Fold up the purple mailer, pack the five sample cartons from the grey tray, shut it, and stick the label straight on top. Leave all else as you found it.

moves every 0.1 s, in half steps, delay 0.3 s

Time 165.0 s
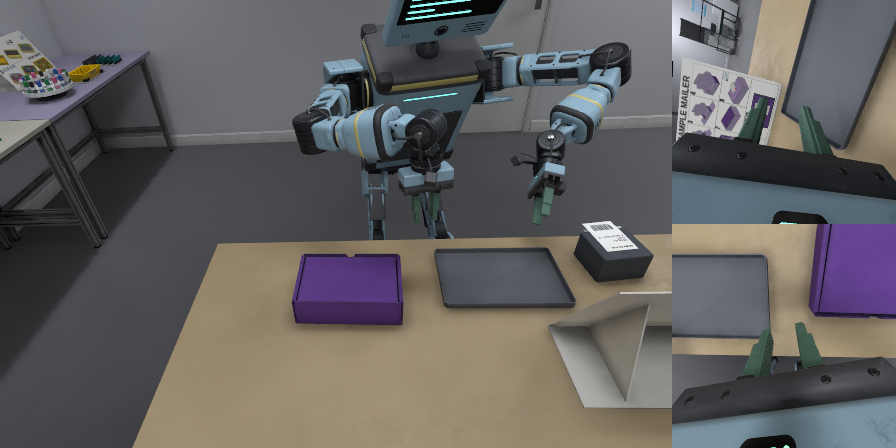C537 R548651452502599490402500481030e481613500 L621664465468546417497587550040e686602554

B488527517
B489524515
B490521513
B492518511
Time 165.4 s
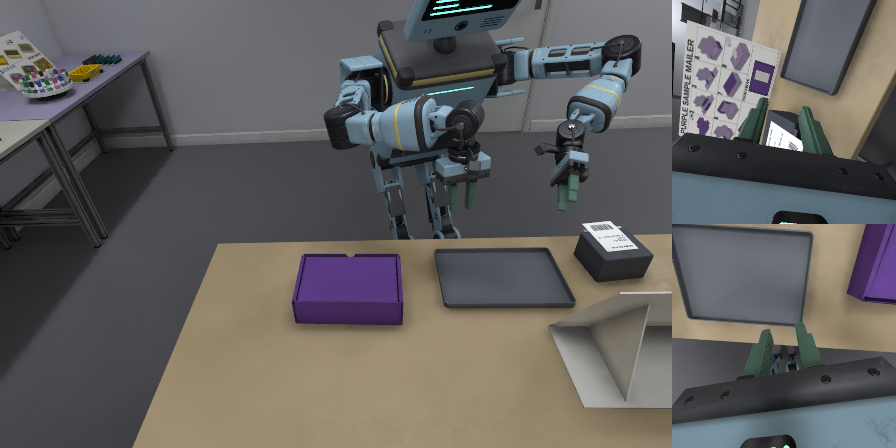C537 R569651461502599490403500475030e500613504 L642664477473546416494587550040e702602571

B494514508
R499502499 B496511506
B497507504
hold
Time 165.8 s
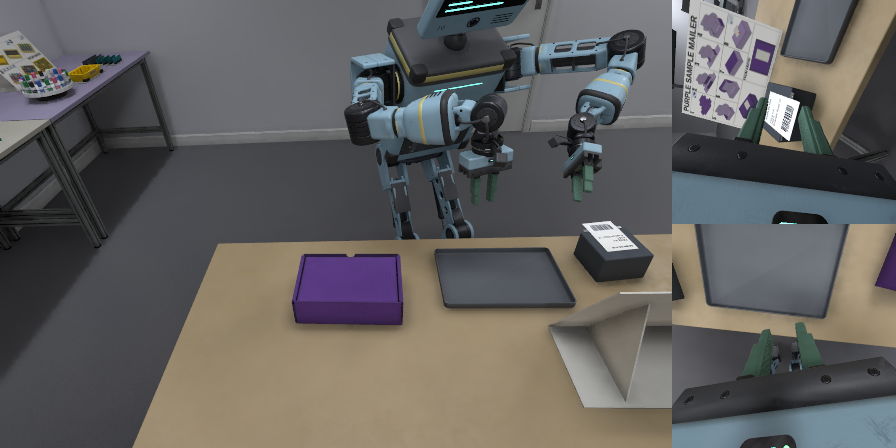C537 R583651467503599490404500471030e513613508 L655664487476546415492587549040e712602583

hold
hold
hold
hold
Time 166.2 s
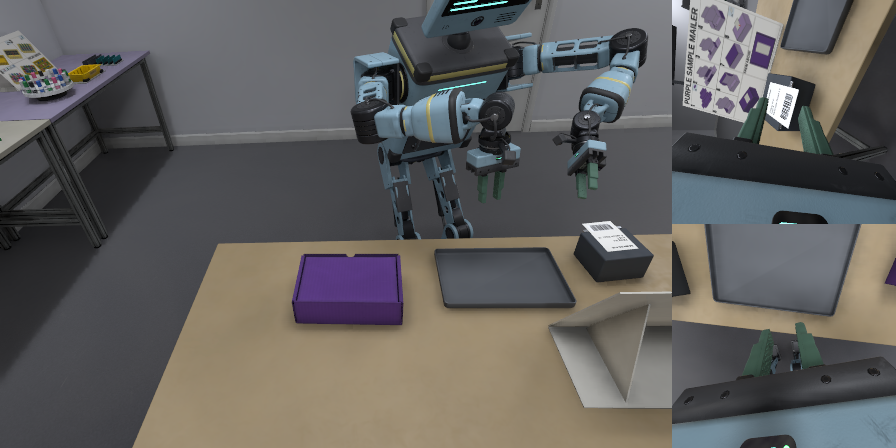C537 R586651469503599490405500470030e518613510 L658664489477546414491587549040e715602587

hold
hold
L508522486493504499500
L518542473483508498500
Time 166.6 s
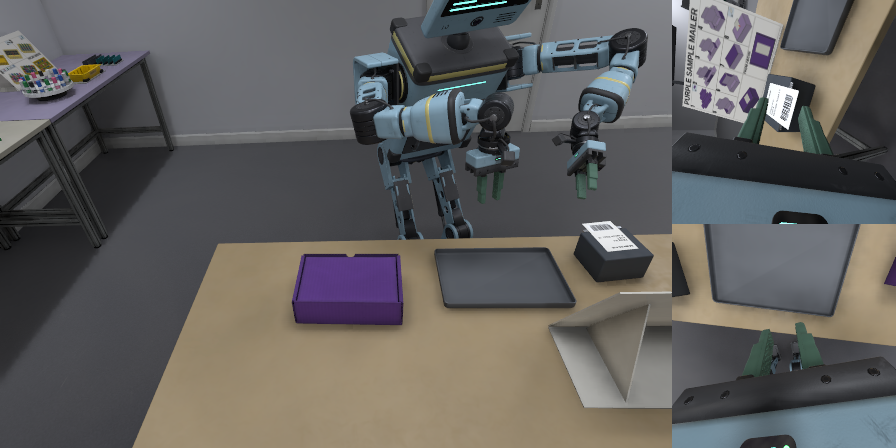C537 R586651469503599490405500470030e517613510 L658664489477546414491587549040e715602587

L522550468483508498500
L519542468484506499500
L512528470490504499500
L506518470496502499500
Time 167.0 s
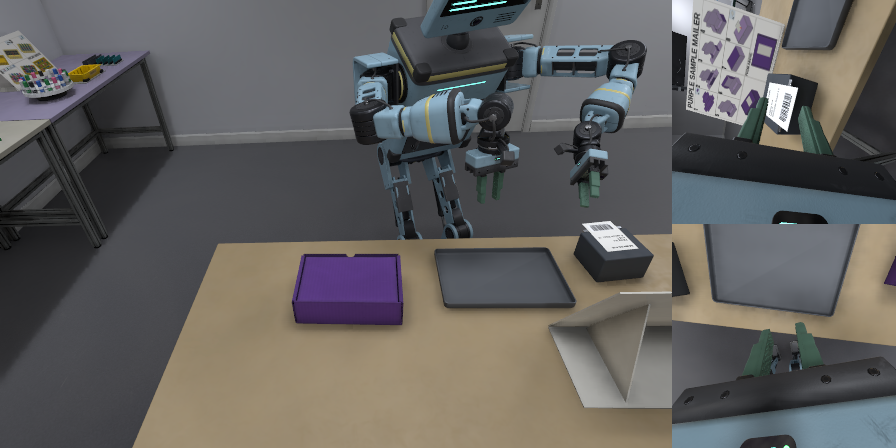C537 R586651469503599490405500470030e517613510 L660670485474540412494590543040e716610587

L503510467
L503508470
L502504480
hold
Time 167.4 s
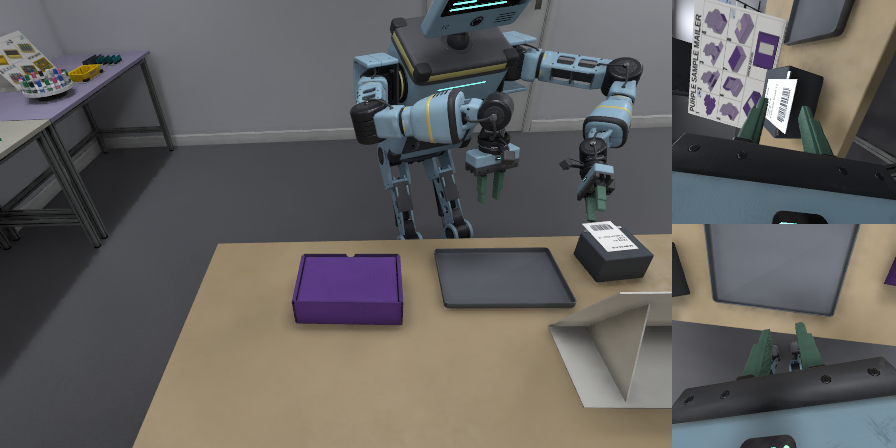C537 R586651469503599490405500470030e517613510 L662676478472535411496593537040e716622585

hold
L499500501500500500460
hold
L500500500
hold
